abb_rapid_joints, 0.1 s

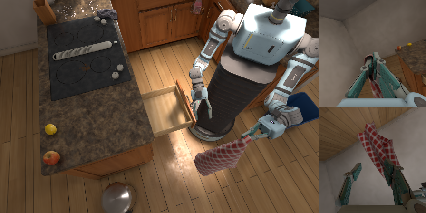R joints 13 9 120 41 -74 1, 489 -117 1105, 71 55 -43, -41 83 37, 60. L joints 41 -3 100 43 -61 130, 606 56 1306, 78 -62 -1, -57 -72 -40, 2. Torso joints 472. Camera 923 -159 1970, -39 -20 -90, -45 89 0
T_ROB_R: MoveAbsJ [12.6,9.2,120.3,41.4,-73.9,1.0], vmax, fine, tool0;
T_ROB_R: g_MoveTo 59.9;
T_ROB_L: MoveAbsJ [41.2,-2.6,100.0,43.1,-61.3,129.5], vmax, fine, tool0;
T_ROB_L: g_MoveTo 1.7;
Set_torso [471.6];

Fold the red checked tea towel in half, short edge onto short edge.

T_ROB_R: MoveAbsJ [13.5,14.4,120.7,48.4,-73.4,11.5], vmax, fine, tool0;
T_ROB_L: MoveAbsJ [40.8,3.7,99.9,55.1,-62.9,127.6], vmax, fine, tool0;
T_ROB_L: g_MoveTo 0.0;
